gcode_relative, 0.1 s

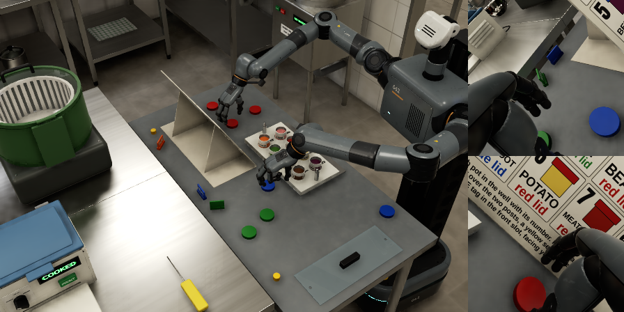R 586 -470 48, 0 0 -100, 96 26 0, 66, tips 16 6 124, 27 88 125, 6 88 125, -13 40 67. L 629 -29 104, 0 0 -100, -96 27 0, 64, tips 16 -7 124, 27 -87 125, 6 -87 125, -13 -40 67. Base. Camera 1240 1019 1349, -29 -67 -68, -90 43 -3

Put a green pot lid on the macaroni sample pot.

T1 G91 G1 X0.0 Y0.0 Z0.0 A0.0 B0.0 C0.0 S66.0
T2 G91 G1 X13.2 Y12.9 Z-0.9 A0.0 B0.1 C1.2 S64.1
